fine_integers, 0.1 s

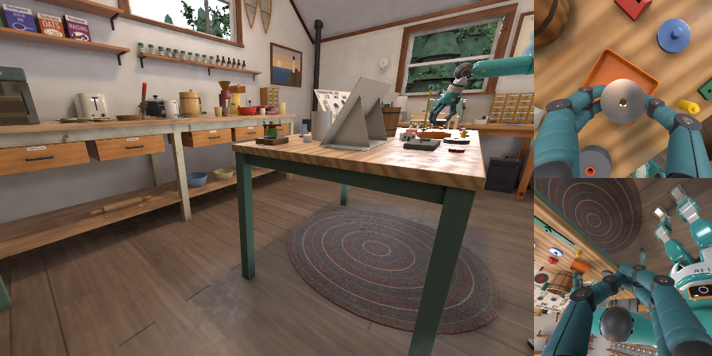R 481 -46 1063, -20 50 -84, -82 -56 -13, 0, tips 0 -4 145, 12 3 146, -12 3 146. L 540 455 867, 29 14 -95, 41 -91 -1, 45, tips 0 32 146, 12 -29 146, -12 -30 146. Base. Camera -853 959 936, 91 28 -29, 29 -96 -2
48141,-4648,106317,-24167,12181,5936,0,0,-351,14471,1152,340,14643,-1152,327,14650,53992,45458,86714,-29546,-6308,-4859,4495,0,3219,14557,1152,-2933,14649,-1151,-3041,14631,0,0,0

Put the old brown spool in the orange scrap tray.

48136,-4653,106316,-24168,12181,5936,0,0,-58,14349,1152,81,14513,-1152,109,14547,54910,45857,85514,-29545,-6307,-4859,3002,0,1996,14315,1151,-2101,14437,-1151,-2029,14425,-15,14,0
